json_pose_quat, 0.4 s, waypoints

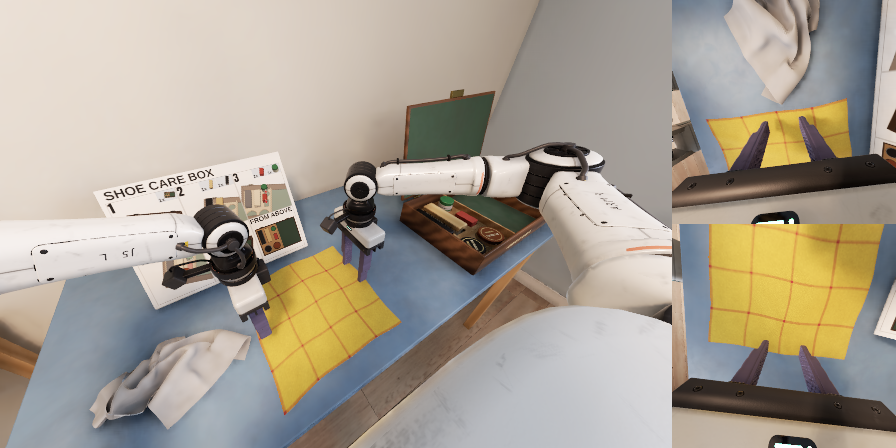R 440 -289 51, 0 0 -100, 100 2 0, 57. L 434 -32 51, 0 0 -100, 100 2 0, 55. Base. Head -32 40. Camera 142 -45 524, 65 -41 -64, -53 -85 0
{"right": {"position": [0.440, -0.289, 0.051], "rotation": [0.000, -0.701, -0.713, 0.000], "gripper": 0.057}, "left": {"position": [0.434, -0.032, 0.051], "rotation": [0.001, 0.700, 0.714, 0.001], "gripper": 0.055}, "base": [0.000, 0.000, 0.000], "head": [-0.559, 0.697]}

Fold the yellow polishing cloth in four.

{"right": {"position": [0.430, -0.287, 0.012], "gripper": 0.052}, "left": {"position": [0.421, -0.036, 0.012], "gripper": 0.052}, "head": [-0.556, 0.697]}
